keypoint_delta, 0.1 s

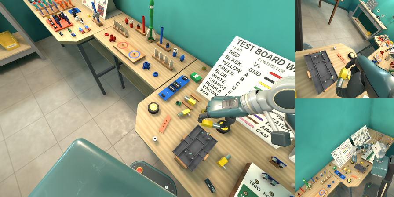R 230 444 170, 9 100 -3, -95 10 30, 38, tips 16 12 124, 15 84 125, 6 45 62, -10 43 56, -22 42 51. Base. Head 28 58. Camera 1354, 0 85 53, 100 0 0

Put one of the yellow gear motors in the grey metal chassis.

R465496487486503524511499488t502523496i502477497m500500500r500500500l501499500 B500500500
